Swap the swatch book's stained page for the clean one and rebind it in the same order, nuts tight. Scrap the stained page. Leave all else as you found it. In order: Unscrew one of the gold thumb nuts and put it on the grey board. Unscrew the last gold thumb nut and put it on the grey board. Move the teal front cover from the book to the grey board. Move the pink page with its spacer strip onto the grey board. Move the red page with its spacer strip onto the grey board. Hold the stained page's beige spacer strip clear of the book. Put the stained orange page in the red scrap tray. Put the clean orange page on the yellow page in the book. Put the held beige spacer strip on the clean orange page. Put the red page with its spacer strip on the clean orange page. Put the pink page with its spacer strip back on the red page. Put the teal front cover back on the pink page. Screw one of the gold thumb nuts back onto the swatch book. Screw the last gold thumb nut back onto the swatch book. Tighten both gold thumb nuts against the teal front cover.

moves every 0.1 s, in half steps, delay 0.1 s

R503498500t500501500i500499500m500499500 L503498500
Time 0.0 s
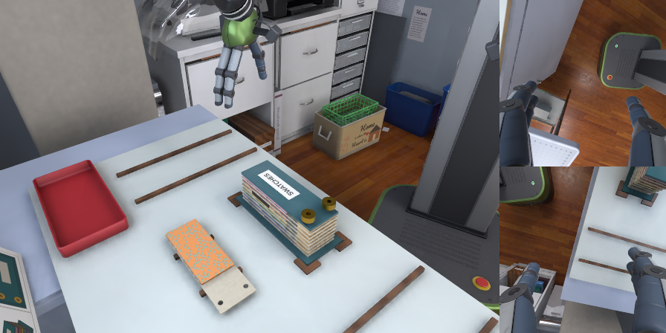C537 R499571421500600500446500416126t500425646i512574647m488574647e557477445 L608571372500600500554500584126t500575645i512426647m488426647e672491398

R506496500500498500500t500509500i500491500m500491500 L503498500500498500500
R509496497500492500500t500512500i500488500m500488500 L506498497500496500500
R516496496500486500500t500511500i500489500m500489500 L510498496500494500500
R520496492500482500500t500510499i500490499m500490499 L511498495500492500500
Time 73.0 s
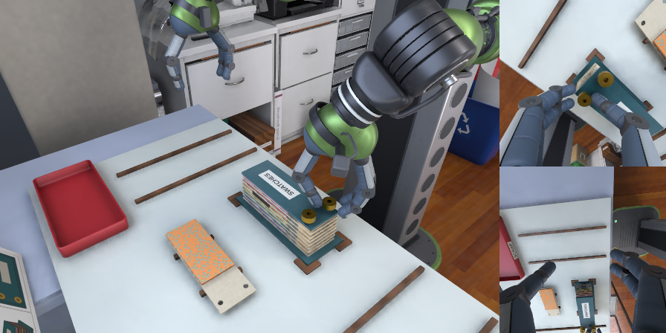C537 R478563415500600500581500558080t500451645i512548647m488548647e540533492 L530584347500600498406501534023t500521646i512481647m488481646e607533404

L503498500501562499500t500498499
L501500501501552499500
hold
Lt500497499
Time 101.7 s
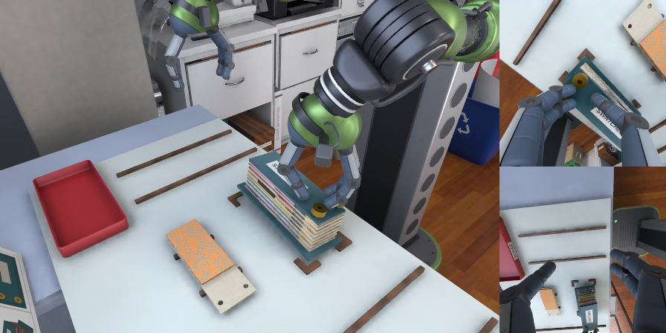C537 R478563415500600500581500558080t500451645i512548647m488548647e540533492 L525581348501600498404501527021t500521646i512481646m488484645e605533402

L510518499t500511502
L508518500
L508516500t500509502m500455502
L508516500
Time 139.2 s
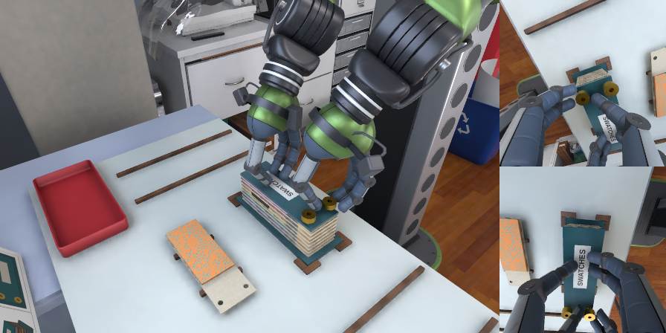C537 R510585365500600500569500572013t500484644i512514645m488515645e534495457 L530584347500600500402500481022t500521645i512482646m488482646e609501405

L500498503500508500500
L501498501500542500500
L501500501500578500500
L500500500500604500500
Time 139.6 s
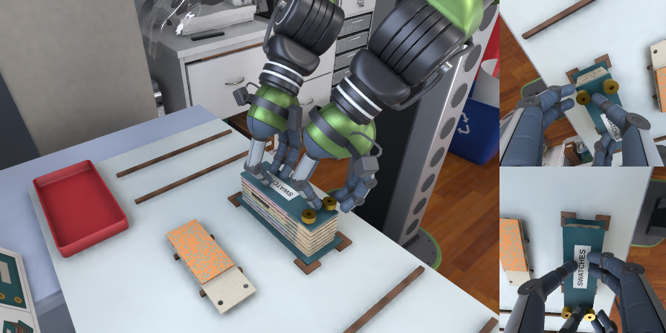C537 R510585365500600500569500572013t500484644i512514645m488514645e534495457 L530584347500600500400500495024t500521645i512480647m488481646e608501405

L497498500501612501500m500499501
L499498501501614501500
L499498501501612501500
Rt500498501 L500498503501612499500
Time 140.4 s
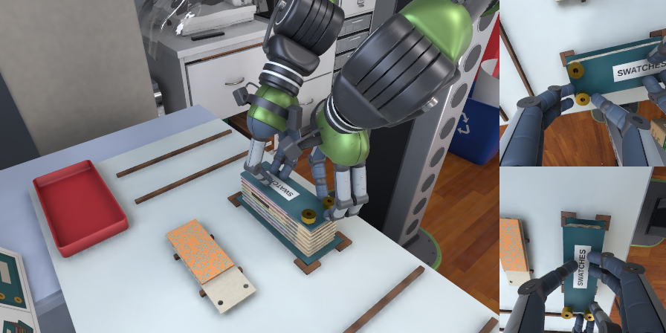C537 R510585365500600500569500572013t500485644i512515645m488515645e534495457 L530585347499600500476499597024t500521645i512480647m488480647e593500389

hold
hold
hold
Li500501500m500502500
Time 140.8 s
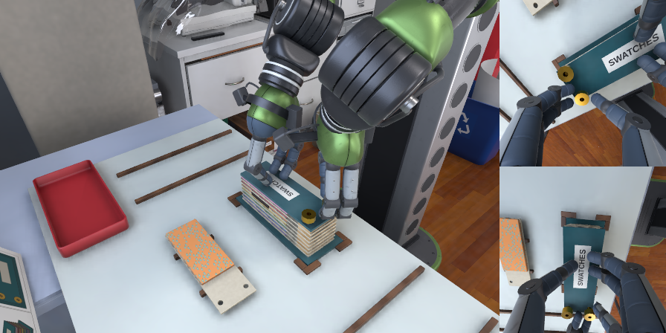C537 R510585365500600500569500572013t500485644i512515645m488515645e534495457 L530584348500600501498499600024t500521645i512480647m488480647e589499386

L500500500t500496500i500505500m500506500
Li500505500
Lt500496501i500505500m500506500
Lt500496501i500506500m500506500
Lt500501500i500505500m500506500
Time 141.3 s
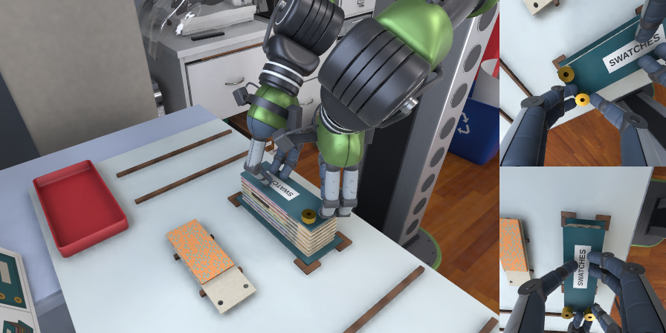C537 R510585365500600500569500572013t500485644i512515645m488515645e534495457 L530585348500600501498499600016t500518646i512484647m488485647e588499386

Rt500497501 Lt500501499i500506499m500503499
Lt500497499i500501500
Lt500492498i500503499m500504498
L500498503500476500500t500488497i500505498m500507498
L500498503499440499500t500490497
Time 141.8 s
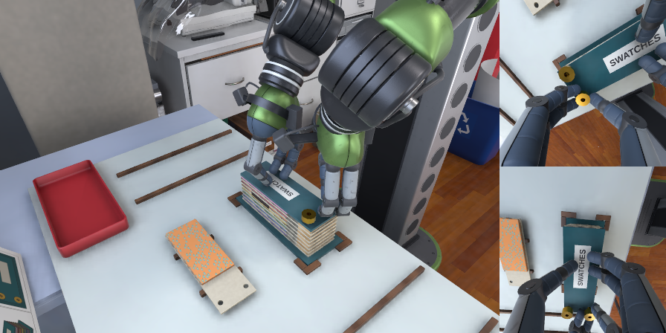C537 R510585365500600500569500572013t500485644i512515645m488515645e534495457 L530585347500600501498499600012t500517646i512488647m488488647e588499386

L501498501499408499500t500492497
Rt500498501 L501498501500392500500t500492497m500507497
L501498501499388501500
L501498501499386501500t500491497i500506498m500508497
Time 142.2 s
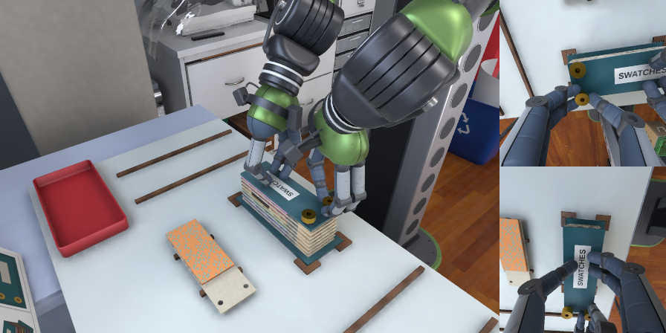C537 R510585365500600500569500572013t500484644i512515645m488515645e534495457 L530585348501600501453500588010t500516646i512489647m488488647e594500391

L501498501499386501500t500490496i500507497m500508497
L501496501499386501500t500489496
L501496501499388501500
L503498503499388501500
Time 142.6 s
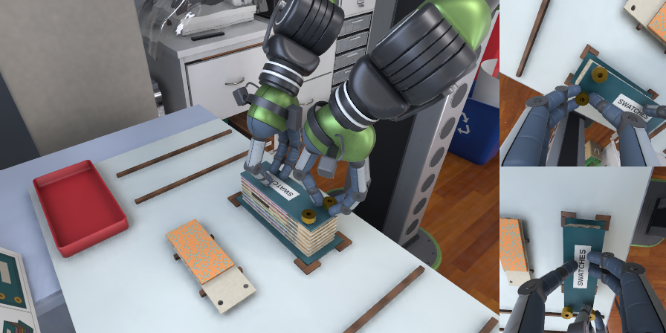C537 R510585365500600500569500572013t500484644i512515645m488515645e534495457 L530585347500600501407500537010t500516646i512489647m488489647e603501400

L501496501499412501500
L500496503497448503500
Rt500497501
hold
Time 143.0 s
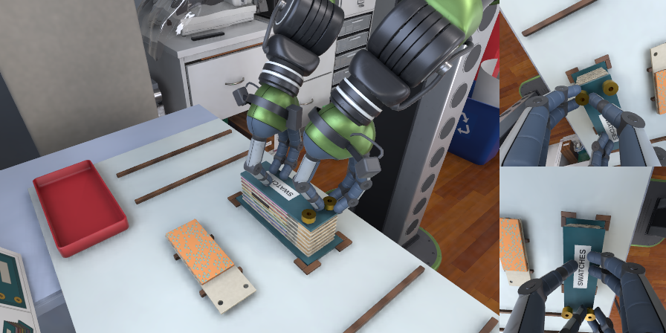C537 R510585365500600500569500572013t500485644i512515645m488515645e534495457 L530584347499600501402500483009t500516646i512489647m488489647e608501405

Lt500491496
Lt500494498i500504498m500505498
Rt500498501 Lt500495498
Lt500498499i500502499m500502499
Lt500499500i500500501m500499500
L501498501t500501500i500498500m500498500
Lt500502500i500497500m500497500
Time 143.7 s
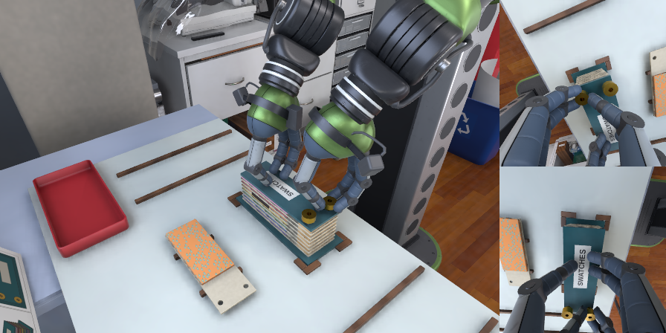C537 R510585365500600500569500572014t500484644i512515645m488515645e534495457 L530584347499600500402499481008t500515645i512489647m488489647e609501405

Lt500504500i500496500m500496500
Lt500507500i500493500m500492500
Lt500505500i500494500
Lt500502500i500495500
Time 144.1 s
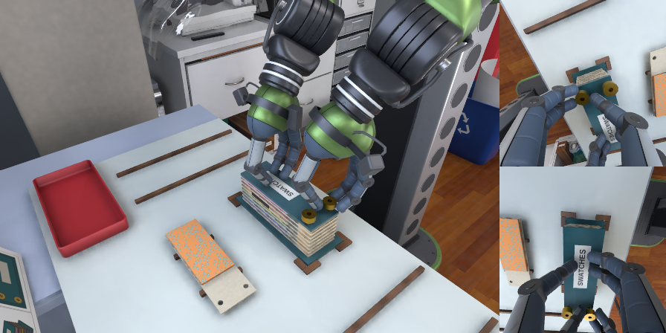C537 R510585365500600500569500572014t500484644i512515645m488515645e534495457 L530584347499600500402499481019t500520645i512484646m488484647e609501405

hold
hold
L501500501501524499500
L501500501501562499500
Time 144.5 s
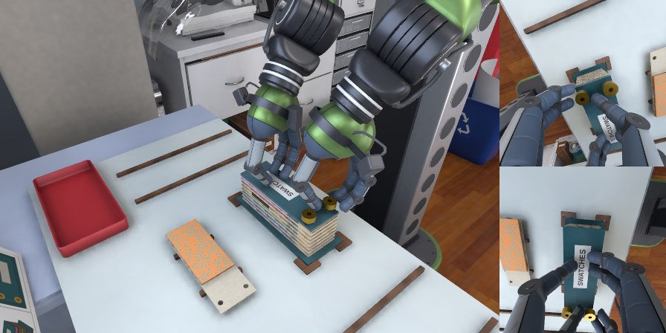C537 R510585365500600500569500572014t500484644i512515645m488515645e534495457 L530584347499600500402499481023t500521645i512480646m488480647e609501405

L501500501500594500500
L499498501499608501500
L499498501501612501500
L497498500501614501500
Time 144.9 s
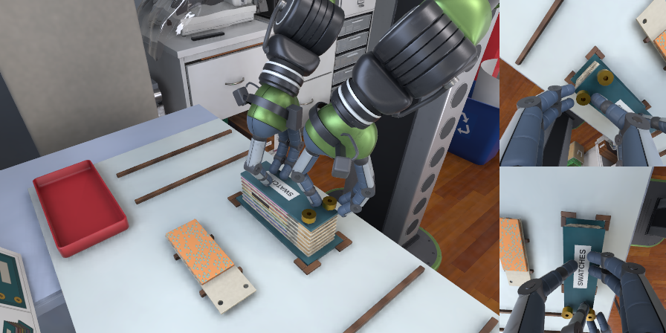C537 R510585365500600500569500572014t500484644i512515645m488515645e534495457 L530584347500600500407500536023t500521645i512480646m488480647e604501401

L500498500501614499500
L500498500501614499500
L500498500501614499500
L499498501501612499500
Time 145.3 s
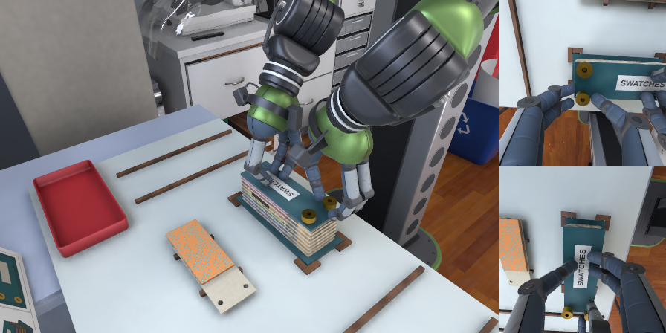C537 R510585365500600500569500572014t500484644i512515645m488515645e534495457 L530584347500600500452500588023t500521645i512480646m488480647e596501393

L500498503501588499500
L500498503501550499500
hold
R501504504
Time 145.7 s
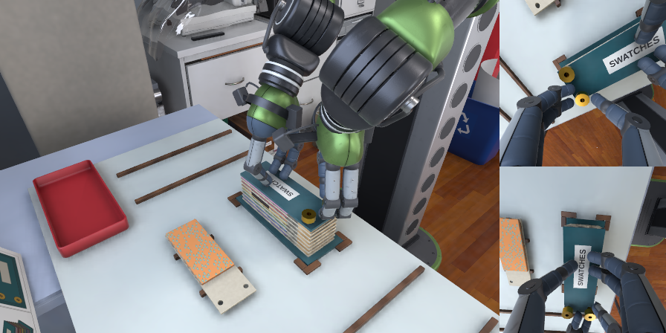C537 R510585365500600500569500572014t500484644i512515645m488515645e534495457 L530584348500600501497499600023t500521645i512480646m488480647e589499386

L501498501
Lt500499500i500501500m500501500
Lt500495500i500505500m500505500
hold
Lt500495500i500505500m500505500
Lt500501500i500505500m500505500
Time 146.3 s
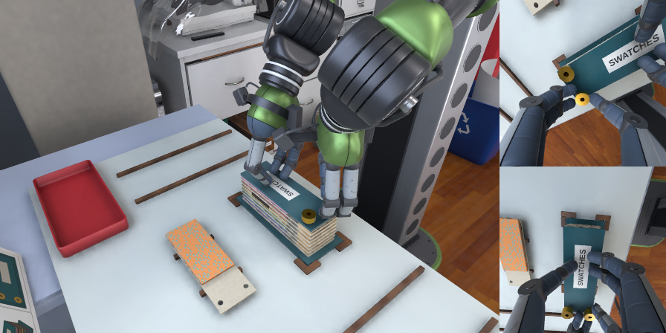C537 R510585365500600500569500572014t500484644i512515645m488515645e534495457 L530584348500600501498499600017t500518646i512483647m488484647e589499386

Lt500501500i500505500m500505500
Li500505500m500501500
Lt500498499i500501499m500502499
Lt500493498i500502499m500504498
L500500503500478500500t500490496i500505497m500507497
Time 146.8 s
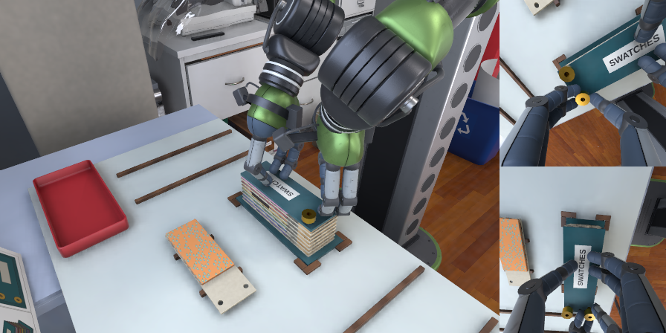C537 R510585365500600500569500572014t500484644i512515645m488515645e534495457 L530584347500600501498499600014t500518646i512488647m488487647e589499386

L500498503500440500500t500492497i500504498m500505498
L501498501499408499500t500494498i500505498m500505498
L501498501499392501500i500504499m500505498
L501498501499388501500t500494498
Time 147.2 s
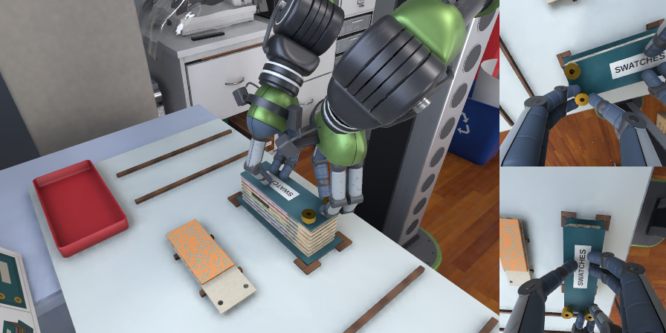C537 R510585365500600500569500572014t500484644i512515645m488515645e534495457 L530584348501600501469499595011t500516645i512488646m488488646e592500389

L501498501499386501500t500493497i500505498m500506498
L501498501500386500500t500491497i500506498
L501498501499386501500m500507498
L501498501499386501500
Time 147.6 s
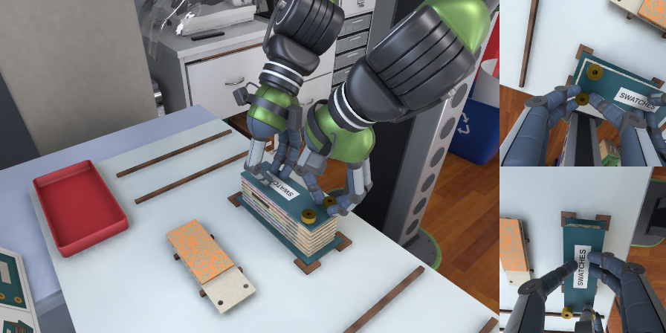C537 R510585365500600500569500572014t500484644i512515645m488515645e534495457 L530584347500600501415500553010t500516645i512489646m488488646e601501397

L501498501499388501500
L501498501499412501500m500506498
L500498503499450501500
hold
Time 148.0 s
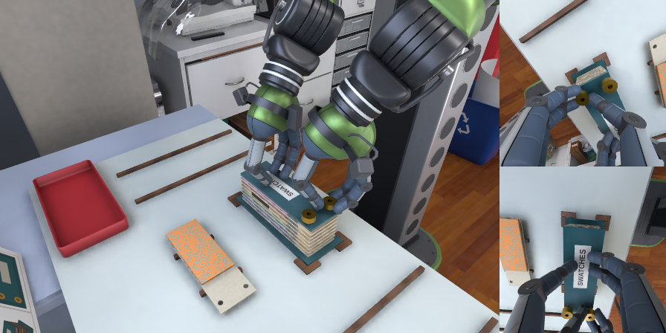C537 R510585365500600500569500572014t500484644i512515645m488515645e534495457 L530584347500600501401500489010t500516645i512489646m488489646e608501404

L500498503497496500500
Lt500494498i500504498m500504498
hold
L501498501t500495498
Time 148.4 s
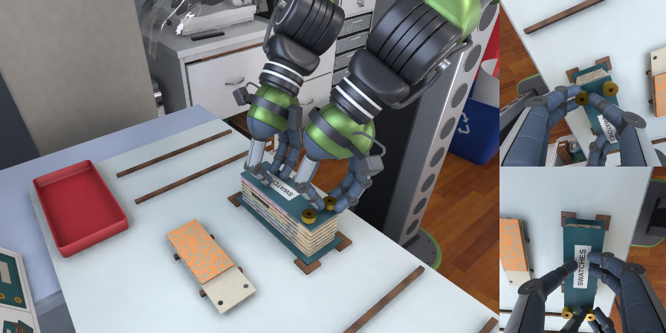C537 R510585365500600500569500572014t500484644i512515645m488515645e534495457 L530584347500600500402500481010t500516645i512489646m488488647e609501405

Lt500497499i500502499m500502499
Lt500501500i500500501m500500501
Lt500501500i500498500m500499500
Lt500503500i500497500m500497500
Lt500504500i500496500m500496500
Lt500505500i500494500m500493500
Lt500502500
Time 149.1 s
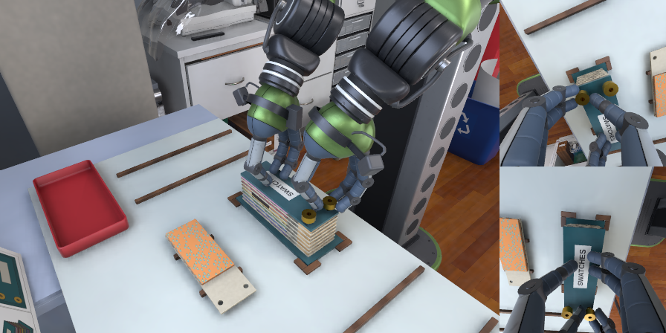C537 R510585365500600500569500572014t500484644i512515645m488515645e534495457 L530584347500600500402500481017t500519645i512485646m488485647e609501405

Li500496500
L501500501500524500500
L501500501500562500500
L501500501500594500500
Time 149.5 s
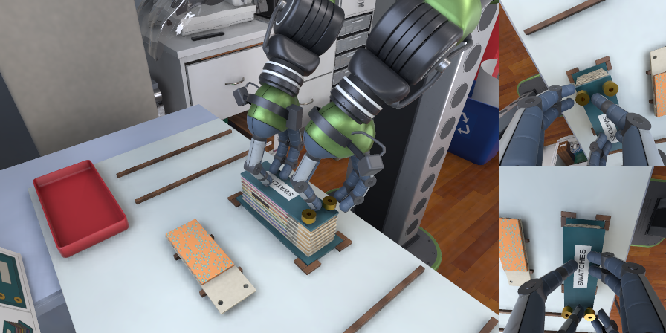C537 R510585365500600500569500572014t500484644i512515645m488515645e534495457 L530584347500600500401500484024t500521645i512480647m488480647e608501405

L499498501501608501500
L499498501501612501500
L497498500501614501500
L500498500500614500500
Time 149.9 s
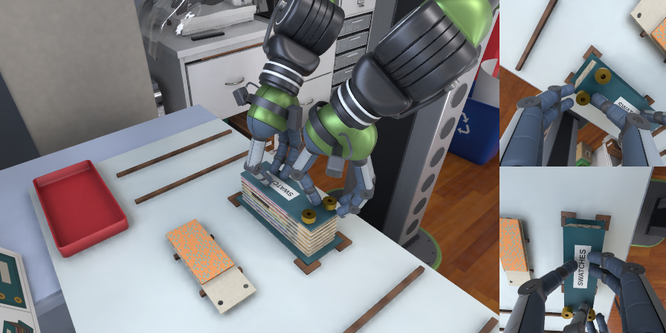C537 R510585365500600500569500572014t500484644i512515645m488515645e534495457 L530584347500600500410500544024t500521645i512480647m488480647e602501399

L499498501501614499500
L500498503501612499500
L500498503501612499500
L501498501501588499500
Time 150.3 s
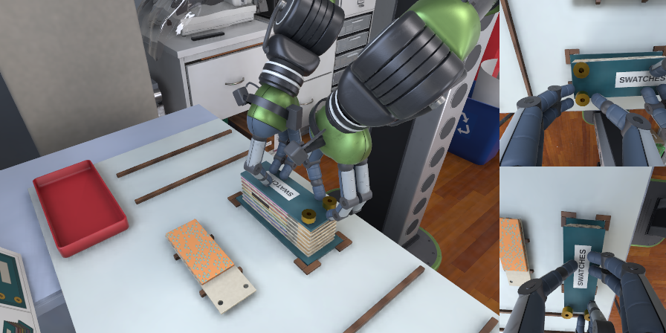C537 R510585365500600500569500572014t500484644i512515645m488515645e534495457 L530584347499600500460499591024t500521645i512480647m488480647e594500390

L501498501501552499500
hold
L501498501
L499498501499500499500
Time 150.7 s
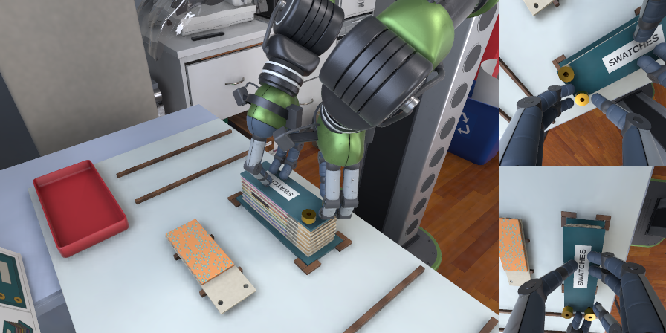C537 R510585365500600500569500572014t500484644i512515645m488515645e534495457 L530584348500600501498499600024t500521645i512480647m488480647e589499386

hold
hold
Li500501500m500501500
Lt500496500i500505500m500505500
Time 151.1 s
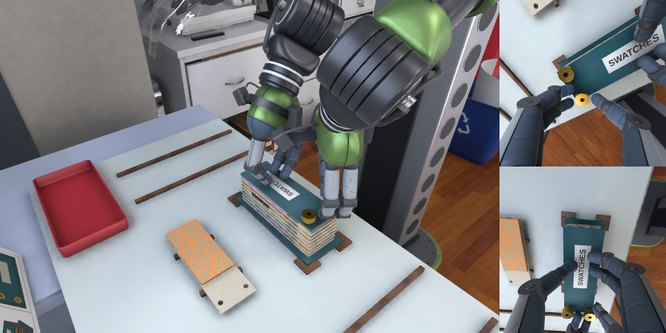C537 R510585365500600500569500572014t500484644i512515645m488515645e534495457 L530584348500600501498499600024t500521645i512480647m488480647e588499386

hold
Lt500496500i500505500m500505500
Lt500496500i500505500m500505500
Lt500501500i500505500m500505500
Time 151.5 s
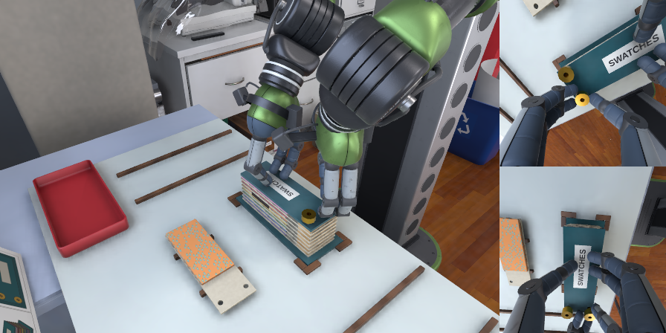C537 R510585365500600500569500572014t500484644i512515645m488515645e534495457 L530584348500600501498499600016t500518645i512485647m488485647e588499386

Lt500501500i500505500m500501500
Li500506500
L501500501t500496499i500502499m500504499
L501500501500476500500t500492498i500504498m500507498
L501500501500438500500t500493498m500506498
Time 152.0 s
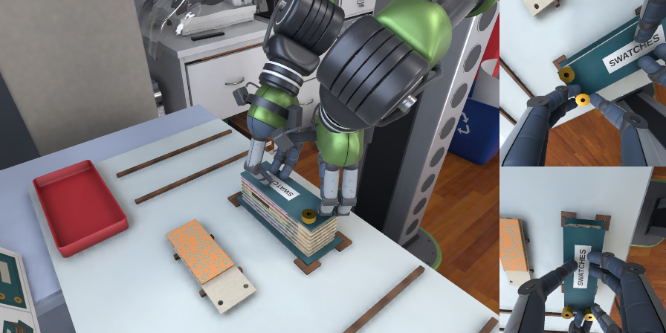C537 R510585365500600500569500572014t500484644i512515645m488515645e534495457 L530584347500600501498499600013t500518645i512489647m488487647e588499386

L501500501500406500500i500504498
L501498501500392500500t500494498i500504498m500505498
L500498503499388501500t500493498i500505498m500506498
L501498504499386501500i500504498m500505498
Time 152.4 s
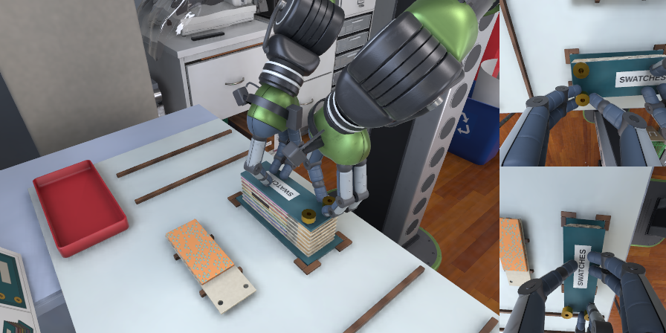C537 R510585365500600500569500572014t500484644i512515645m488515645e534495457 L530584347501600501446500584011t500517645i512490646m488488647e594500391

L501498504499386501500t500492497i500505498m500506497
L503498503499388501500t500492497m500507497
L503498503499388501500i500506497
L503498503499388501500t500492497
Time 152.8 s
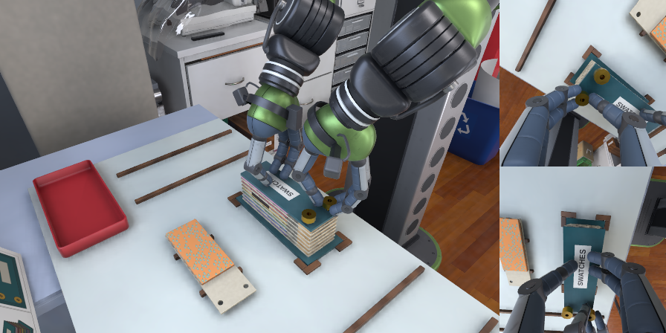C537 R510585365500600500569500572014t500484644i512515645m488515645e534495457 L530584347500600501404500529010t500516645i512489646m488488646e603501400

L501498504499412501500
L500496503499450501500
hold
L500496503
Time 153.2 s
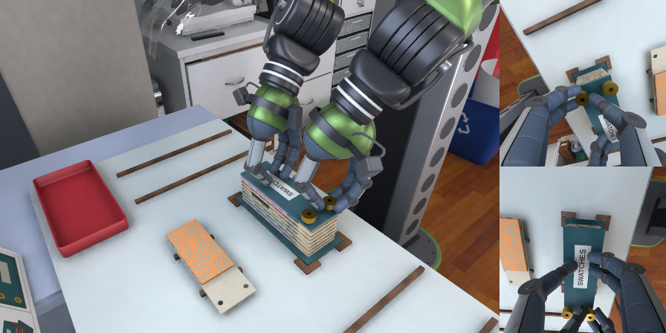C537 R510585365500600500569500572014t500484644i512515645m488515645e534495457 L530584347499600501402499482010t500516645i512489646m488488646e608501405

hold
hold
L501498501t500494498i500504499m500504499
L501500501500506500500t500498500i500501500m500501500
L501500501500538500500t500501500i500499500m500499500
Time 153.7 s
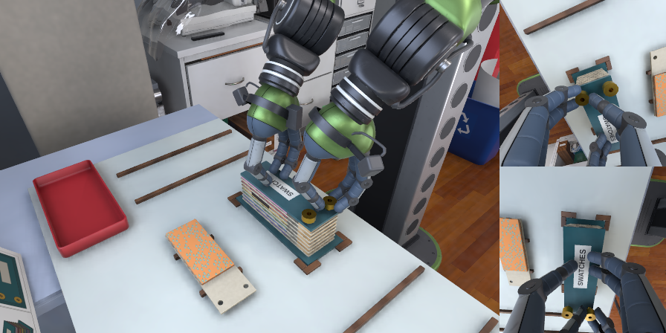C537 R510585365500600500569500572014t500484644i512515645m488515645e534495457 L530584347499600500402499481010t500516645i512489646m488488647e609501405

L501500501500574500500t500502500i500498500m500498500
Rm500502501 L501500501500602500500t500504500i500496500m500496500
L499498501500610500500t500504500i500495500m500495500
L499498501501614501500t500503500
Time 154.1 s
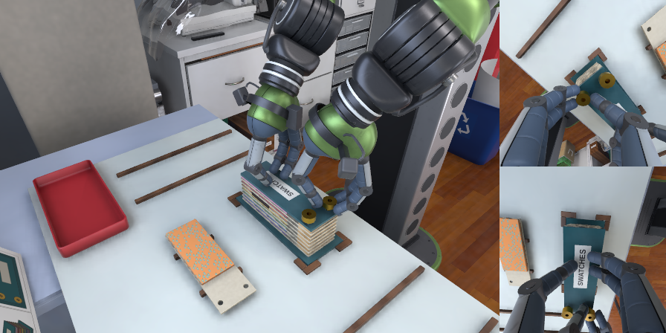C537 R510585365500600500569500572014t500484644i512515645m488515645e534495457 L530585347500600500403500526016t500519645i512487646m488486646e605501402

L499498501501614501500i500495500m500496500
L500498500501614501500t500499500m500497500
L500498500500612500500t500499500m500497500
L500498503501612499500i500498500
